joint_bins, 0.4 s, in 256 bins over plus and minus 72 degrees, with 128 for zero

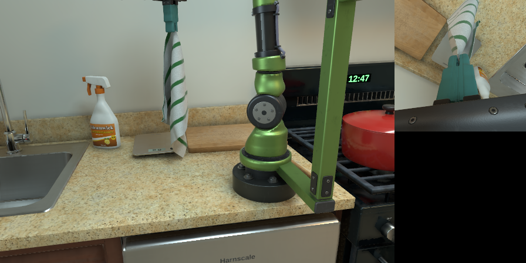R joints 30 -1 -18 76 -49 133 -52, 208 -236 417, 0 0 -100, 71 71 0, 2. Camera 271 681 394, -13 -94 -31, -99 15 -4

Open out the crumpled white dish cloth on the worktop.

128 128 128 128 128 128 128 8
